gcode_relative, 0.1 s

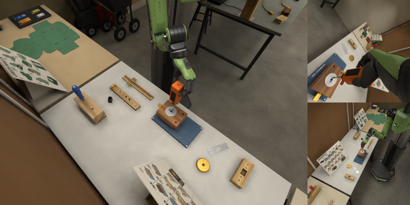R 489 -155 265, 21 -34 -92, 84 55 -2, 36, tips 15 19 124, 21 70 125, 4 70 125, -12 69 122. Base. Camera 867 -365 806, -53 13 -84, 24 97 1

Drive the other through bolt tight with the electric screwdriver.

G91 G1 X0.2 Y-0.1 Z1.6 A0.0 B0.0 C0.0 S21.2
